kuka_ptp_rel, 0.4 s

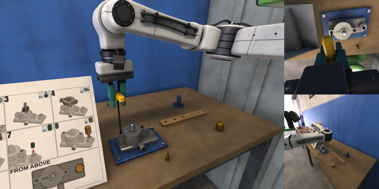R joints 9 87 -80 108 91 -101 89, 750 316 186, -1 0 -100, 19 -98 0, 20. Torso joints 403. Base. Camera 356 364 364, 88 -29 -37, -31 -95 -2

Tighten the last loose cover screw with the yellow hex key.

PTP_REL {A1 0.39, A2 2.21, A3 -2.13, A4 -0.02, A5 1.56, A6 2.62, A7 7.74}
GRIP(0.1)
SET_torso({t1 1.7})
